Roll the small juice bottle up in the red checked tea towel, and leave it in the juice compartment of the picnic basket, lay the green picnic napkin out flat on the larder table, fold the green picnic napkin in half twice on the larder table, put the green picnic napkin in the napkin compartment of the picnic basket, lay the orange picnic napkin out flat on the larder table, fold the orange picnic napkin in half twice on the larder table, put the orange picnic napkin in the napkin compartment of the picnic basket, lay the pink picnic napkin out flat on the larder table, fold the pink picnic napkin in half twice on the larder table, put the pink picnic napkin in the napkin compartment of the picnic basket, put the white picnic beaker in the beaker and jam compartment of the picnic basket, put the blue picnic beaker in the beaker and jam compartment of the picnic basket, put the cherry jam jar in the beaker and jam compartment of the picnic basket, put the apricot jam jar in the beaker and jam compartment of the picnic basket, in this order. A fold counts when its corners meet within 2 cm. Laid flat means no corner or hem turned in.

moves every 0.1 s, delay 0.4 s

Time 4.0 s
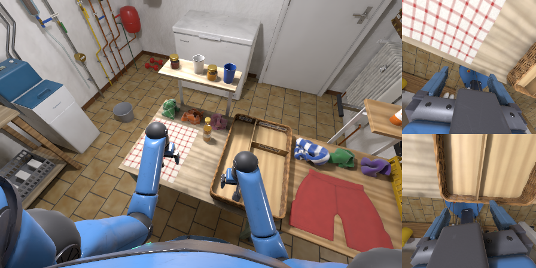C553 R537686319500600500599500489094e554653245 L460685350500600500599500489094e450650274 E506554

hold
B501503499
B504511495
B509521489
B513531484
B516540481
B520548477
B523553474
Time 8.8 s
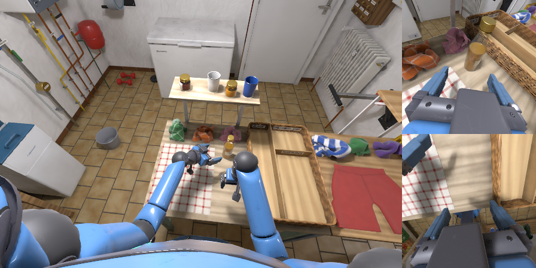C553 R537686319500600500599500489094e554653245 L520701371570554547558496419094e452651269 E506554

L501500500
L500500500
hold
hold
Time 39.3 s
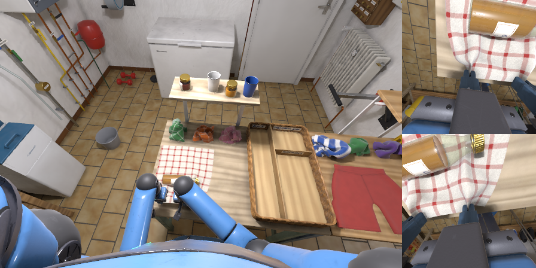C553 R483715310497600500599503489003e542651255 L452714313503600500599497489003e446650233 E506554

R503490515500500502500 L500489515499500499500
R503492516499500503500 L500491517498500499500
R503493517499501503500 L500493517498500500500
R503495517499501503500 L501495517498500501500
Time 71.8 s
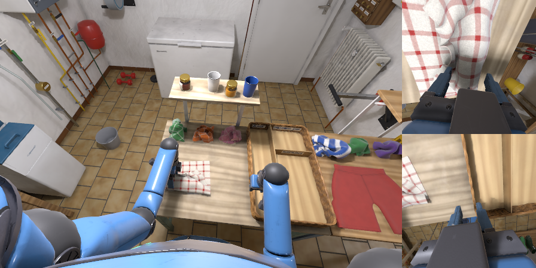C553 R560688317502599513599500488034e554652232 L465717338497595468489467406078e452649280 E506554

L499508495
L500504498
L500503498
hold
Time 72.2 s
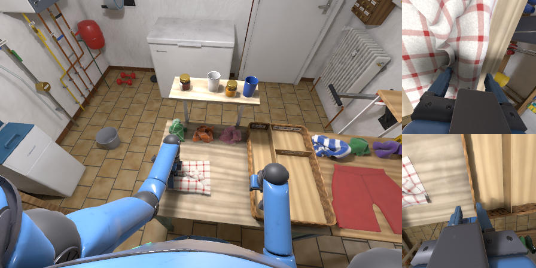C553 R560688317502599513599500488034e554652232 L465720337495588452490452413078e454645289 E506554

hold
L500503501499500500494
L500503502
L500503502500500500494
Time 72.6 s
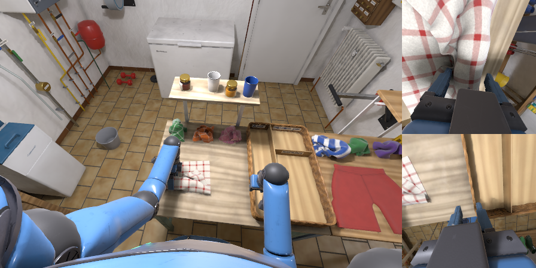C553 R560688317502599513599500488034e554652233 L464721337495588452490452413078e454645290 E506554

hold
L500501500499500500494
hold
L500500500500500500494
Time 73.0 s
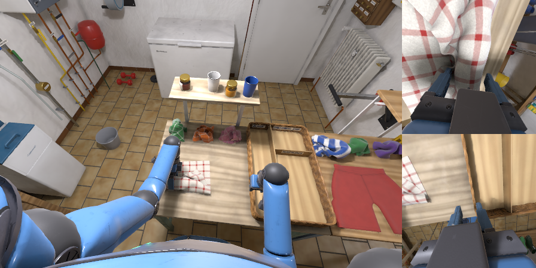C553 R560688317502599513599500488034e554652233 L465721337495588452490452413077e454645291 E506554

L500500499
L500500499500500501494
hold
L500500500500500500494
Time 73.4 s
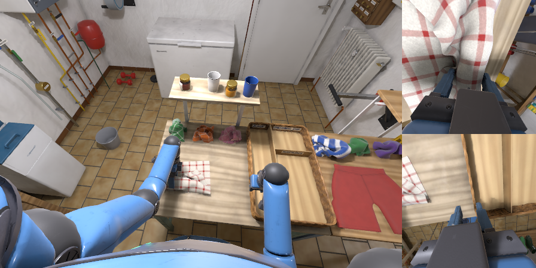C553 R560688317502599513599500488034e554652232 L465722337495587452490451413059e454645291 E506554

hold
L500500500500500500494
hold
L501500500502500500500
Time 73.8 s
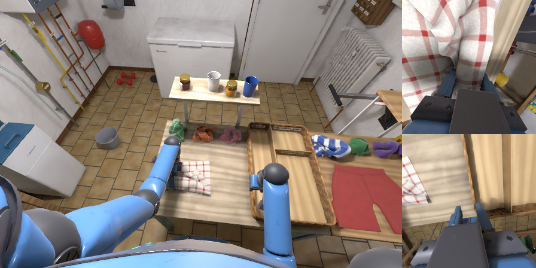C553 R560688317502599513599500488034e554652232 L465722337495587452491452413056e454645291 E506554

L501500499505500499500
L500501498508500499500
L500501496511500499500
L501501495513500499500
L500501495515500498500
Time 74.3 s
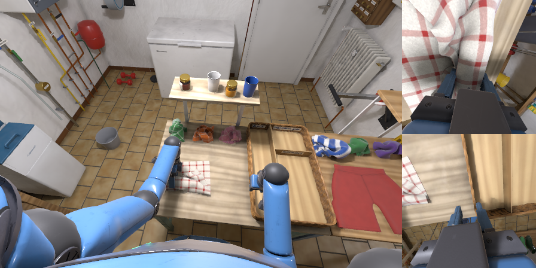C553 R560688317502599513599500488034e554652232 L465722337495589455490455411056e454646288 E506554

L500502495516500498500
L500502495517500498500
L500502494517500498500
L499501494516500499500
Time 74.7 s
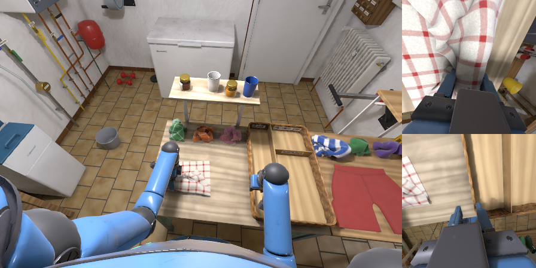C553 R560688317502599513599500488034e554652232 L465722336497596471490470405056e452649278 E506554

L499501494516500499500
L500501495517500498500
L500501495517500498500
L499501494516500498500
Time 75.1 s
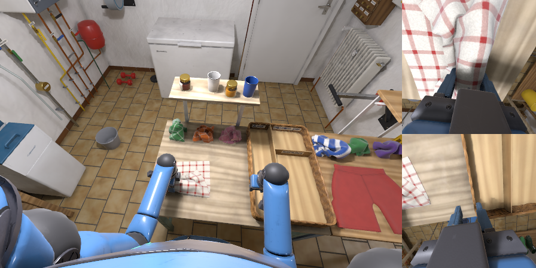C553 R560688317502599513599500488034e554652233 L465722334500600500489500401055e448653256 E506554

L499501494516500498500
L500501495515500499500
L500501495514500499500
L500501496511500499500
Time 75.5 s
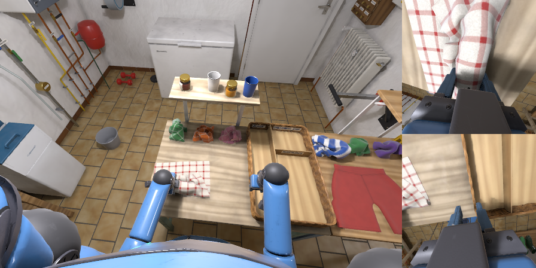C553 R560688317502599513599500488034e554652232 L465722332503597524490524403056e445652243 E506554

L500501496508500499500
L500501497505500499500
hold
hold
